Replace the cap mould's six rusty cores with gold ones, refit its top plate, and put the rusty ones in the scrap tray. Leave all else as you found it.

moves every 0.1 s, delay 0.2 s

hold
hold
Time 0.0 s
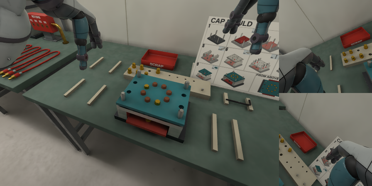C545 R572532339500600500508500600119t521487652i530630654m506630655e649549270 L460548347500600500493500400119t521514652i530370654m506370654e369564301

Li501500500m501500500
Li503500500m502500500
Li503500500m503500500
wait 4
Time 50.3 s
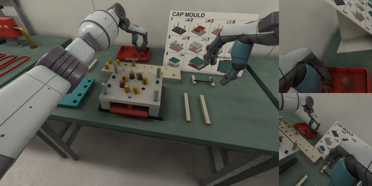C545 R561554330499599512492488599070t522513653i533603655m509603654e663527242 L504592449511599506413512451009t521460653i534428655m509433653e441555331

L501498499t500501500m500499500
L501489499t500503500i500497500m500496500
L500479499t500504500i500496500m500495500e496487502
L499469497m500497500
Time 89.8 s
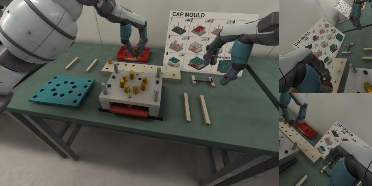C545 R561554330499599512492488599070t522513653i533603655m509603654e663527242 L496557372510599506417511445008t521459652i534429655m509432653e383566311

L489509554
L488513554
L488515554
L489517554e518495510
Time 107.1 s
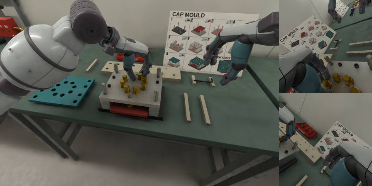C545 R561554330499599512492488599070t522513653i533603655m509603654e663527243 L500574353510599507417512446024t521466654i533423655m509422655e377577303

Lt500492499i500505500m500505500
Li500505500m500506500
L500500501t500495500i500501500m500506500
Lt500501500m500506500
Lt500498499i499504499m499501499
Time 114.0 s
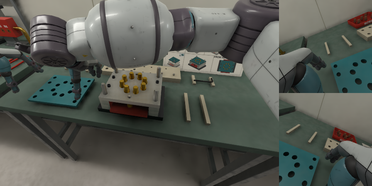C545 R447584348484599503526501597119t521486652i534630654m509630654e564524322 L378585359517598498493499400119t521514652i533375655m509370655e325531227

R501505499
hold
hold
hold
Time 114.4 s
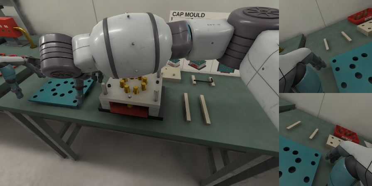C545 R447590348484599504526500597119t521486652i534630654m509630654e564528323 L378590359517598498493500400119t521514652i533375655m509370655e325531227

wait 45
R496507501500500499500t500503501i500497501m500496500 L504507502500500501500t500491502i501500500m500503500
R493514502500500498500t500506501i500493501m500493500 L507513503500500503500t500487502i501504500m500507500
R493519502499500497500t500509501i500490501m500490500 L507518502501500503500t500486501i500507499m500509500
R495518502499500496500t500510500i500490499m500490500 L505517501501500503500t500488500i500505498m500510500
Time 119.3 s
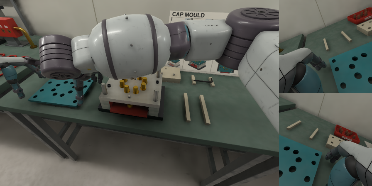C545 R446591348484599504526500597119t521488652i533628654m509628654e563529323 L379592359516599498493500400115t521509653i533377656m509372655e325532227

R494511500t500510500i500491499m500490500 L506510499t500490500i500503498m500510500
R492503500t500510500i500491500m500489500 L509503498t500490500i500504499m500511500
R488502500t500510500i500490500m500488500 L512502496t500494500i500507500m500512500
R485502500t500505500i501494500m500490500 L514502495t501496500i501510500m500511500
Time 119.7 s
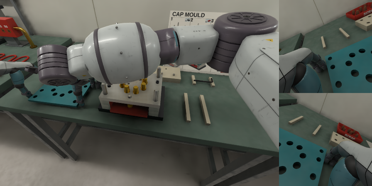C545 R444597349489599503526500597093t521501653i533614654m509616654e558531324 L381597360513599500493501400089t521493653i533384655m509384654e325535229

R483502498t503505500i502494500m500495500 L516502494499501500500i502512500m500505500
R482501497t505505501i504494501m500497501 L518502493t505501501i504502501m501500500
R484501497t508505501 L517502495t507500501i506503501m500499500
Ri507493501 L515502496
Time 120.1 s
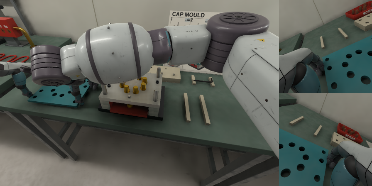C545 R441597349490599504528499596080t512508652i527612654m509606654e554531324 L384597358511599500495500400079t513489653i527386654m509395654e325535229

R487501498i508494501 L514502497
R487500498 L514500497500504498500
R488498498500496504500 L513499498500504496500
R488497498501496506500t513500502i508498501m501499500 L513497498500504494500
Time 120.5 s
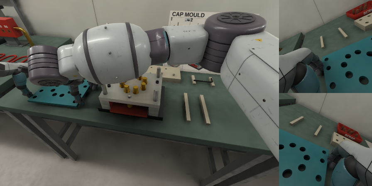C545 R440597349490599504529499596079t509510652i526614654m508606655e552531324 L384597358511599500496500400079t510488652i525383653m508394654e325534229

R490495498501496509500 L513496498499505491500
R491493498501496512500 L512494498499505489500
R492491499502496513500 L512492498499504487500
R492489498502496513500 L512491498499504487500
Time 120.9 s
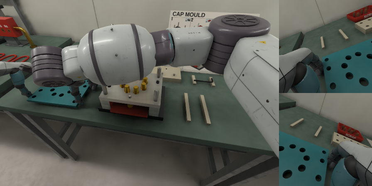C545 R440596348482598505529501596079t509511652i525615654m508606655e556532324 L384596357519598499496499400079t510488652i525383653m508394654e325533227

R491487499502496511500 L512490498499504489500
R490487499502496509500 L512490498499505492500
R490490499 L513492498499505494500
hold
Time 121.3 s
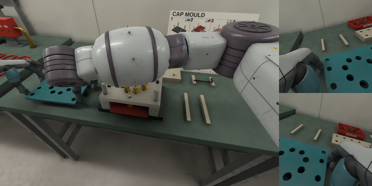C545 R440593348469595507529502596079t509511652i525615654m508606655e564535323 L384592357532595497496498400079t510488652i525383653m508394654e325530226

L514499497500504498500
hold
hold
R491489498 L517494498500505498500
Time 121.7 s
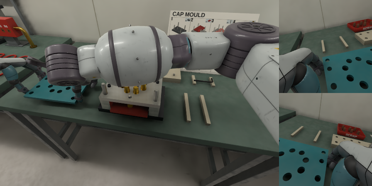C545 R441592348467594508529502596079t509511652i525615654m508606655e566535323 L384591358534594497496498400079t510487652i525383653m508394654e325530225

R494480497501497502500 L520486498
R498467496 L524473497500506497500
R502456495500497501500 L528463495
R505447494500498500500 L531454495500506497500
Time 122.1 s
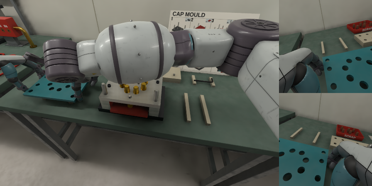C545 R442588348467594508529502596079t509511652i525616654m508606655e567534323 L385587357534594497496498400079t509487652i525383653m508394654e325530225

R508445493 L534451495500507497500
R515452493501498501500 L540455494499507497500
R524462492 L549464493
R534477492 L559479491
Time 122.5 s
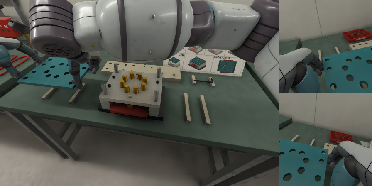C545 R449568346468594508532502595079t509511652i525616654m508606655e571523322 L393569357536593496493498400079t509487652i525383653m508394654e326532228

R542490491500496501500 L567491490e506528531
R546497492e552501483 L571498489e510531537
R547498492 L572498489e513532542
R547498492 L571501489
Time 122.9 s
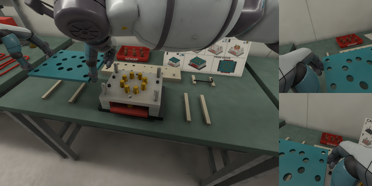C545 R467560342469595509533502594079t509512652i525616653m508606655e587518317 L412561354536593495493497400079t508487652i525383653m508394654e327541237

R547498491 L571501489
R546497491 L571501489
R546497491 L571499488
R545498491e549505463 L569499488
